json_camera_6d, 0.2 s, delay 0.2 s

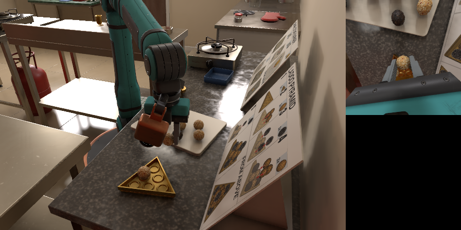R -12 67 727, 2 85 53, 99 7 -15, 34. Camera 528, -2 -85 -53
{"arm": {"position": [-0.012, 0.067, 0.727], "rotation": [0.160, -0.529, 0.833, 0.987, 0.068, -0.147], "gripper": 0.034}}

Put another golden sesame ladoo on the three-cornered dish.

{"arm": {"position": [-0.049, 0.112, 0.675], "rotation": [0.160, -0.524, 0.836, 0.987, 0.070, -0.146], "gripper": 0.030}}
